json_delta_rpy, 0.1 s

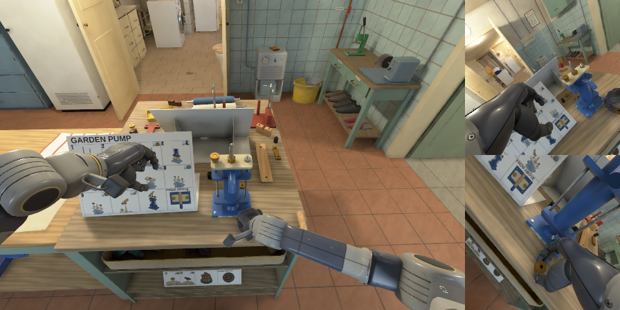R 475 -45 15, 0 0 -100, 95 32 0, 20, tips 15 30 124, 24 65 125, 6 64 125, -10 43 56, -22 42 51. L 455 198 331, 26 -18 -95, -93 24 -29, 24, tips 15 -19 124, 15 -74 125, 7 -43 75, -10 -40 66, -22 -39 59. Base. Head 0 43. Camera 116 1 715, 73 0 -68, 0 -100 0

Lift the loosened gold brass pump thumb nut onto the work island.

{"right": {"grip": 0.06, "thumb": {"thumb_x": -1.0, "thumb_y": -9.0, "thumb_z": 3.0}, "index": {"index_x": 1.0, "index_y": 6.0, "index_z": 1.0}, "middle": {"middle_x": 0.0, "middle_y": 5.0, "middle_z": 1.0}}}
